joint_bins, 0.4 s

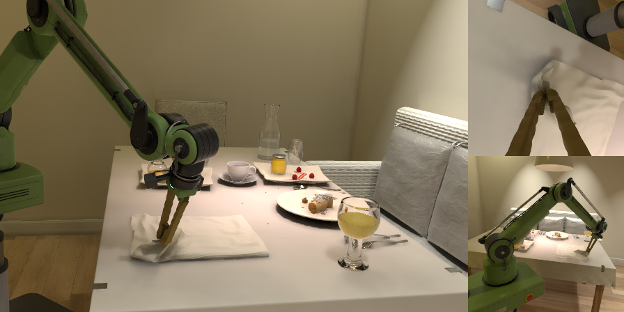R joints 94 53 124 6 113 -77, 13 -781 65, 10 38 -92, 25 88 40, 1. Torso joints 180. Camera -790 -1472 499, 82 53 -22, 55 -83 6

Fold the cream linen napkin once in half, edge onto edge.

129 137 125 128 128 127 14 128
